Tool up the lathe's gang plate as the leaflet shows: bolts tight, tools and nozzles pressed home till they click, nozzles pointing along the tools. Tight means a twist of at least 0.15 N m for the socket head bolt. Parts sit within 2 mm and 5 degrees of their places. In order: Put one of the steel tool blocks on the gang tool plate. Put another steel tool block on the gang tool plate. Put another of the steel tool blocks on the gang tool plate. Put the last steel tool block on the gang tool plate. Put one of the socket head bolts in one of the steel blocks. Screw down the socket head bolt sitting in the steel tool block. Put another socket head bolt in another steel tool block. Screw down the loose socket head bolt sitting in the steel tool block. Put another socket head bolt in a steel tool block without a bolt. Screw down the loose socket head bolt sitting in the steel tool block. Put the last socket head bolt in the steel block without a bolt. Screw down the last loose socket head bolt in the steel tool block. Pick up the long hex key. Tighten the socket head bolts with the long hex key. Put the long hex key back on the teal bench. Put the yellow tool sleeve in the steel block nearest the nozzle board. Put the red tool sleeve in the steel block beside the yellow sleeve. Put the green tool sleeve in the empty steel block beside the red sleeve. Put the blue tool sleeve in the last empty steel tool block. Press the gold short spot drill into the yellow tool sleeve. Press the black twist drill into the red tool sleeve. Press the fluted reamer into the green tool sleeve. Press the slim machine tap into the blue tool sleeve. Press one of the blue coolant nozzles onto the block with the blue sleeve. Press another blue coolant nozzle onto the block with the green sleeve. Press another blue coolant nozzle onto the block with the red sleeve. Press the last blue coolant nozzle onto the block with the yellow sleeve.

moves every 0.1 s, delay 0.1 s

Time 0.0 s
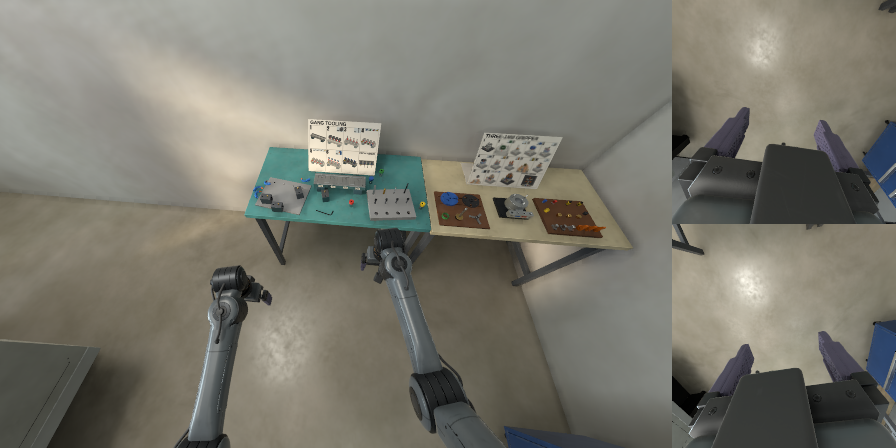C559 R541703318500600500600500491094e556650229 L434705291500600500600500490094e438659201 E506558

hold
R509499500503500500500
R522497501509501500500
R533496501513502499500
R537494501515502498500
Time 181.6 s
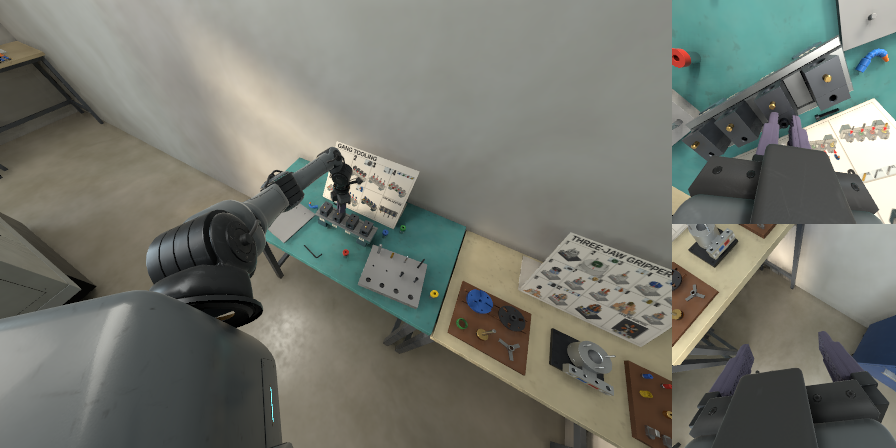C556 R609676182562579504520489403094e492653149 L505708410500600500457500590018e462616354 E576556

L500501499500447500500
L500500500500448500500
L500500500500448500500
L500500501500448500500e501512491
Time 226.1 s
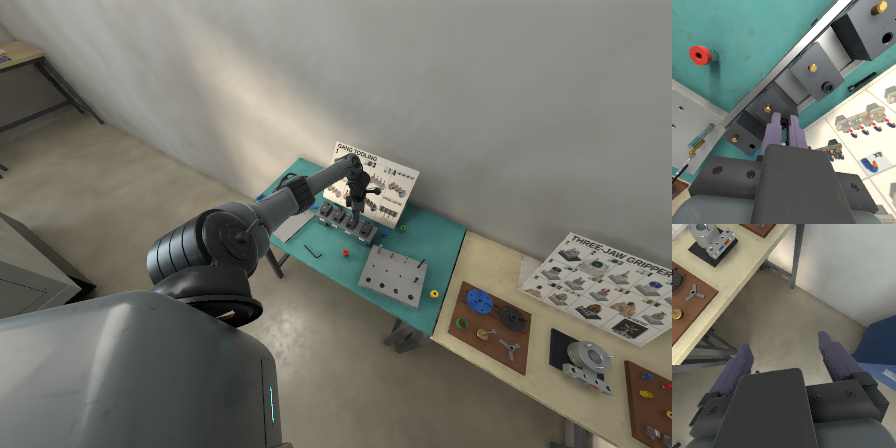C556 R608677182562579504520489403094e492654149 L520708401499600500501500600012e470617352 E576556

L501499501500513500500
hold
hold
hold
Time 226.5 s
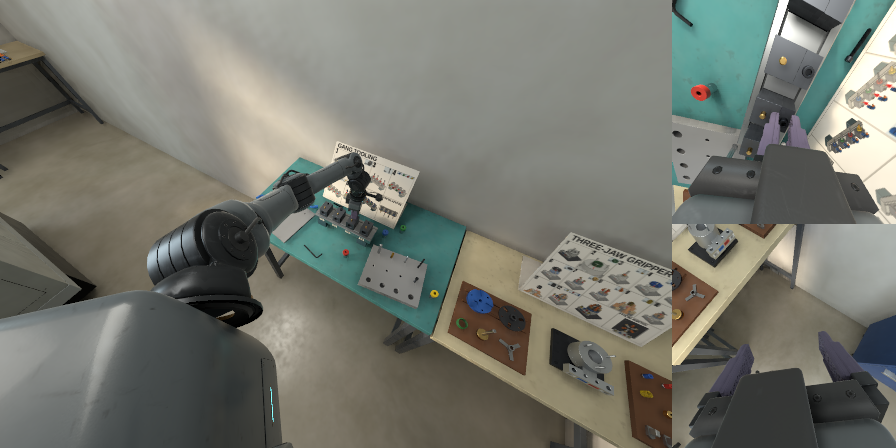C556 R609676182562579504520489403094e492653149 L520708401499600500532500595023e470616353 E576556

hold
L499500499500494500500
L499501500500486500500
L500501500500472500500
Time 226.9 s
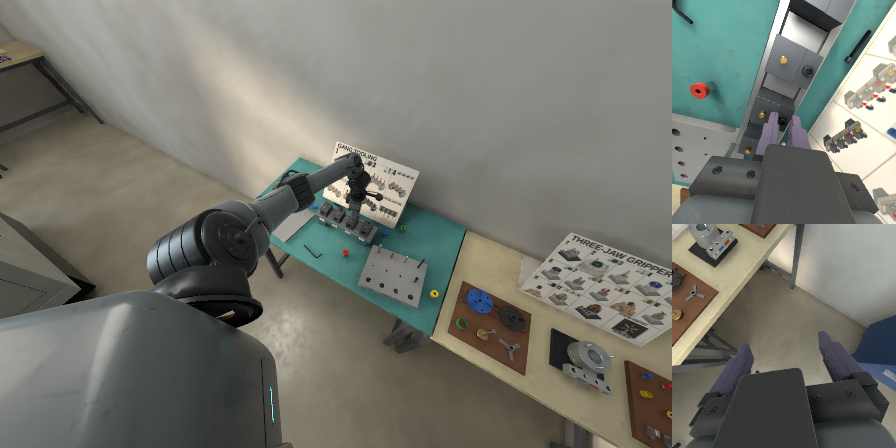C556 R609676182562579504520489403094e492653149 L520708401499600500528500596018e470616353 E576556

L501500500500457500500
L500500500500449500500
L499501500500448500500
L499501500500448500500
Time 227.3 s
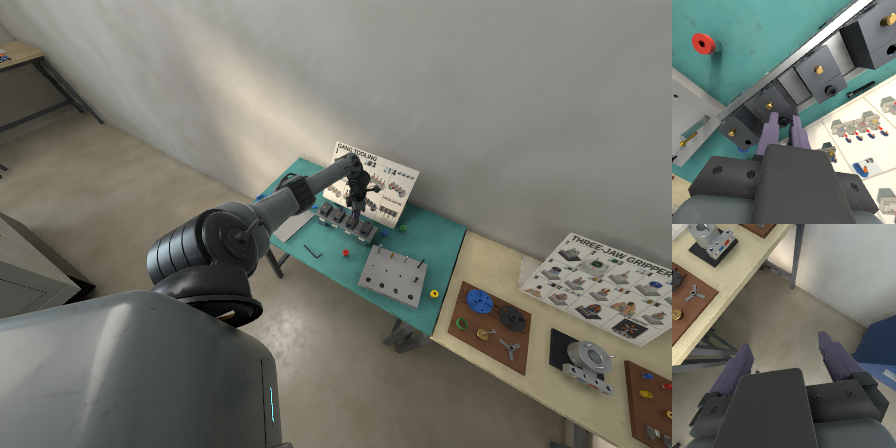C556 R609676182562579504520489403094e492653149 L521708401500600499470500595018e470618352 E576556

L500500500500447500500
L501500500500447500500e499511491
L500500500500448500500
L499501499500448500500
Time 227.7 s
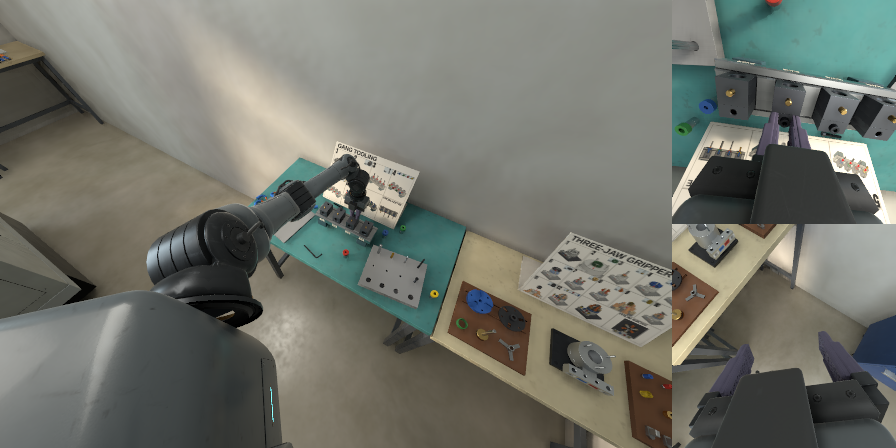C556 R609676182562579504520489403094e492653149 L521708402500600499410501544018e470621349 E576556

L500500501501448500500
L500500500500448500500
L501500500500448500500e502513488
L501500500500447501500
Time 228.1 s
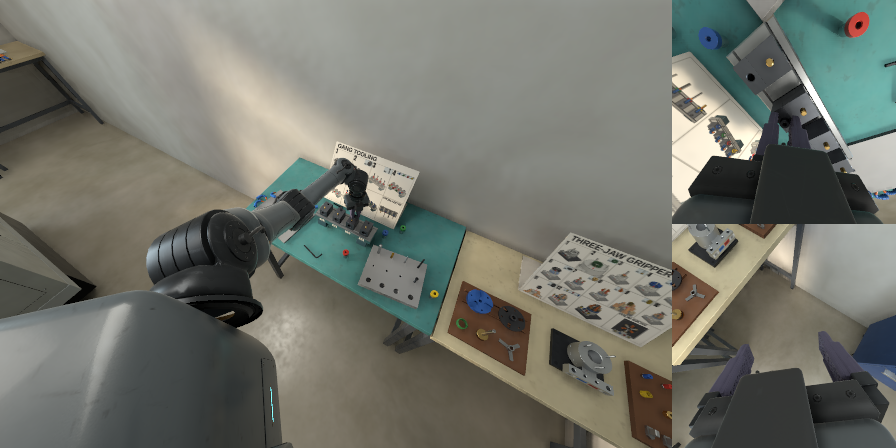C556 R609676182562579504520489403094e492653149 L520708401501600500406501466018e469626345 E576556

L500500499500448500500
L499500500500448500500
L499501500500448500500e504515481
L501500500500448500500
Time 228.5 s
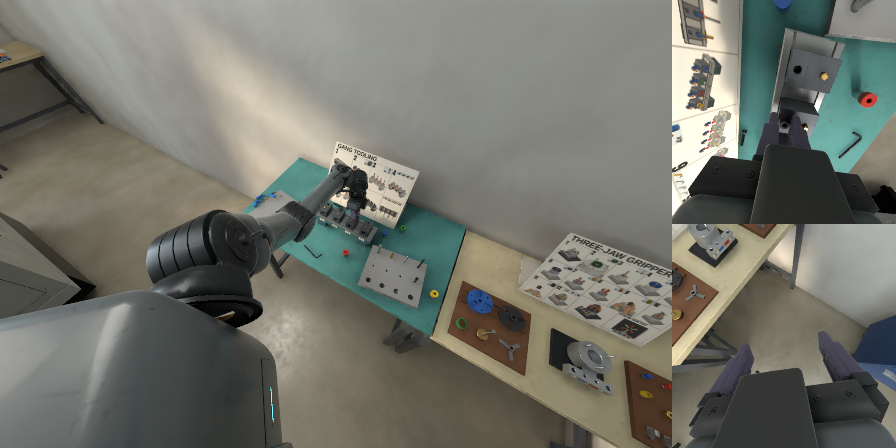C556 R608676182562579504520489403094e492653149 L520708401501600500461500408018e470632339 E576556

L501500500500448500500
L500500501500448501500
L500500500500448501500
L500500499501448500500
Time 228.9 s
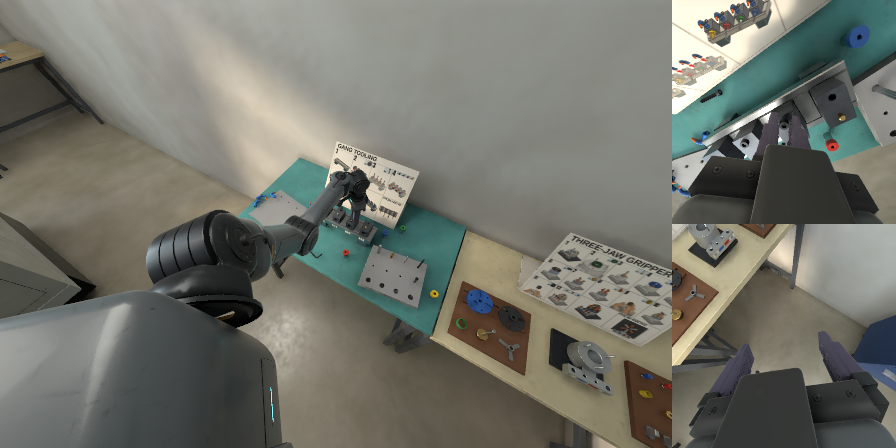C556 R609677182562579504520489403094e492653149 L520708402500600500539500408018e473638331 E576556

L500500500501448500500
L499501500500448500500
L500500501500448500500
L500500500500448501500
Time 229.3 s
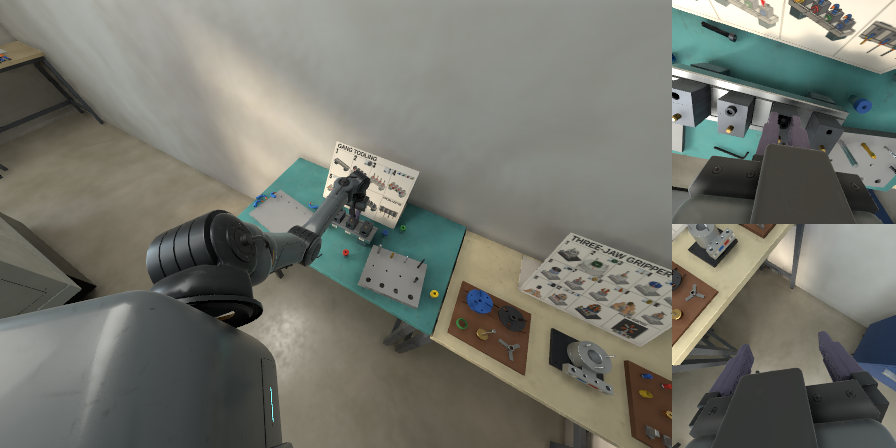C556 R609677182562579504520489403094e492653149 L520708401500600500594500465018e474641325 E576556

L501499500501448501500
L501500500501449500500
L500501500500449500500
L500500500500448500500
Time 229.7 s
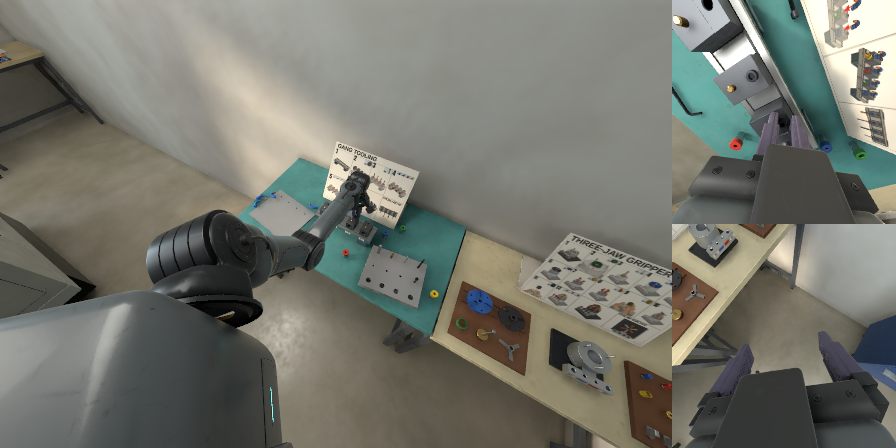C556 R609677182562579504520489403094e492653148 L520708401500600500590500544018e477642323 E576556

L500499500500449500500
L500500500500466501500
L500500500500488501500
hold
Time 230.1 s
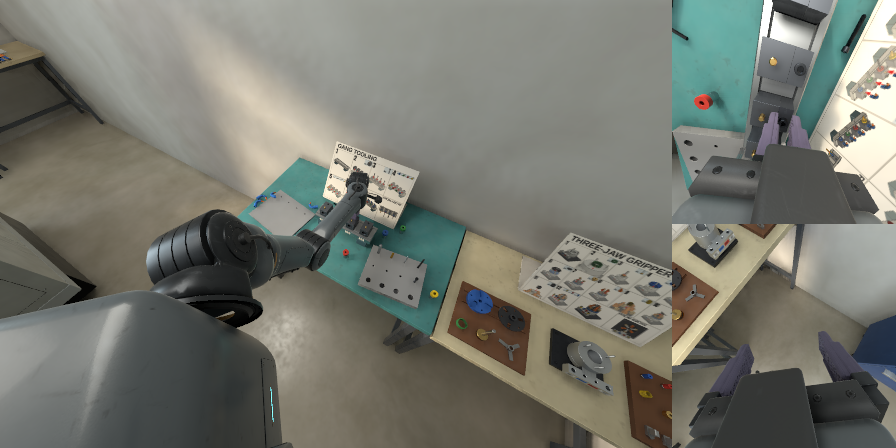C556 R609677182562579504520489403094e492653148 L520708401500600499541501591018e481641323 E576556

L499500500500500500500
L500500500500500500482
hold
hold
hold
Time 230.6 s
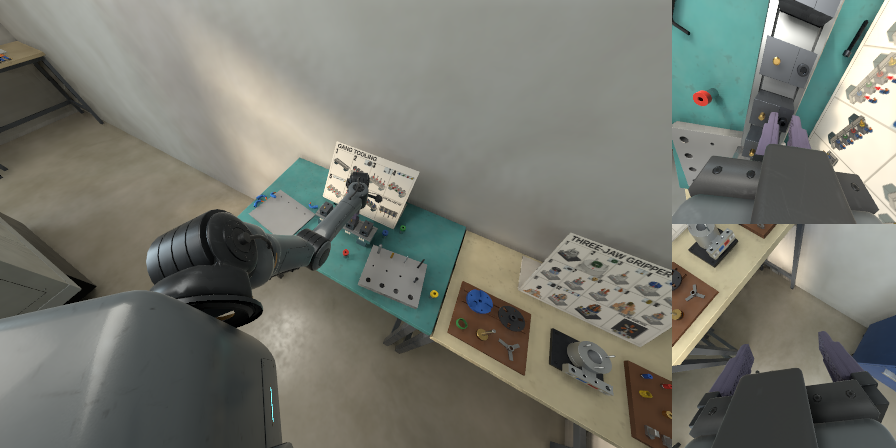C556 R609677182562579504520489403094e492653149 L520708401499600499540501592018e481641323 E576556

hold
hold
L500500501500502500500
L500500501501519500500
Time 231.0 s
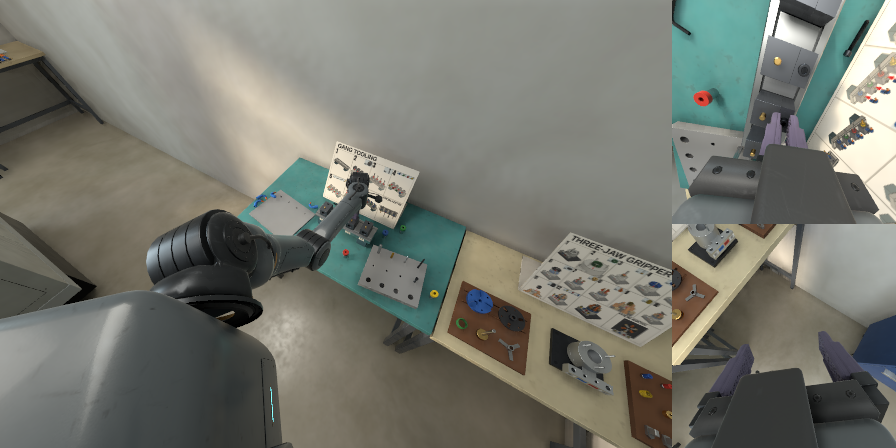C556 R609677182562579504520489403094e492653149 L520708401499600499540501592012e481641323 E576556

L500500501501540500500
L500500501500551500500
L500500502500554500500
L501500502500555500500
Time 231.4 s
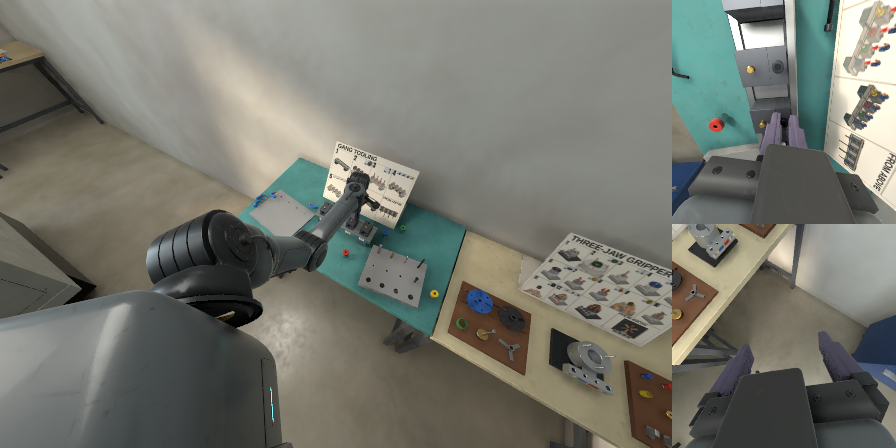C556 R608677182562579504520489403094e492653149 L520708401499600500579501561012e478642322 E576556

L501500502501554500500
L501500502501554500500
L501500502501555500500
L501500502500555499500e494495512
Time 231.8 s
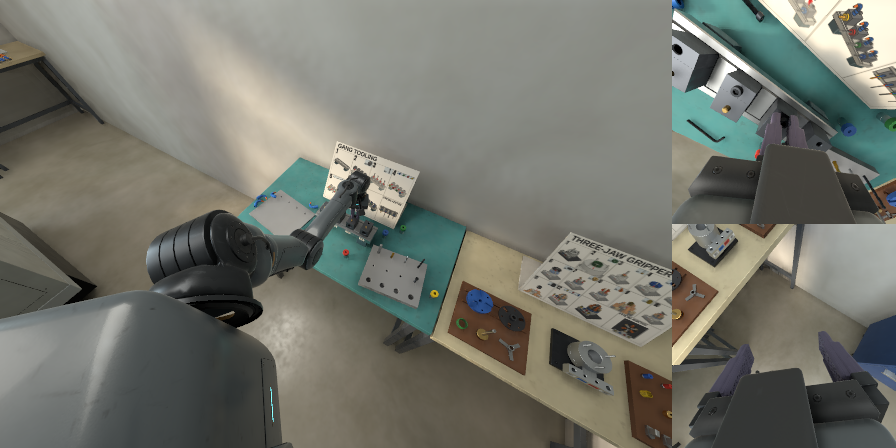C556 R608677182561579504520489403094e492653149 L520708401499600500599501483012e475642324 E576556

L501500502500554499500
L502500502501554500500
L502500502501554500500
L502500502501555499500
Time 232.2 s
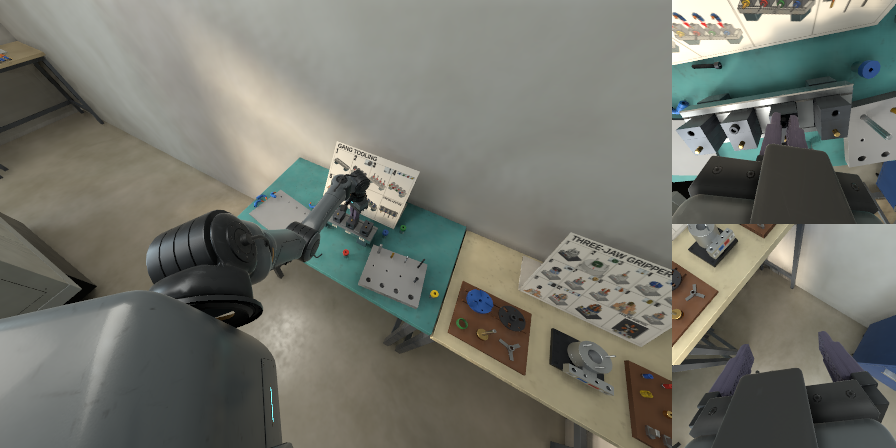C556 R608677182561579504520489403094e492653149 L520708401500600500555500416012e473639329 E576556

L502499501501555499500
L502499501501554500500
L502499501500554500500
L502499501500554500500
